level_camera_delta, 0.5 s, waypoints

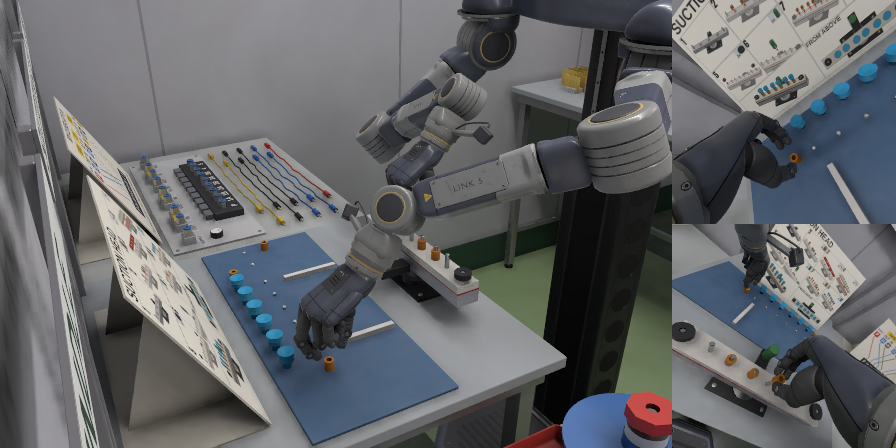R 123 500 1027, 0 100 0, -90 0 -44, 8, tips 16 33 124, 24 55 126, 6 56 125, -10 43 56, -22 41 51. L -33 579 750, 0 100 1, 90 0 43, 28, tips 15 -25 124, 24 -68 126, 7 -68 126, -10 -40 66, -21 -39 59. Base. Camera 625, -2 45 90, 100 3 0

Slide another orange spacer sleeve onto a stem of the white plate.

R499508500500500500492t500510497i499494498m500496499r500500500l500500500 L500525499500500500499t500500500i500500500r500500499l501500499 B500500500
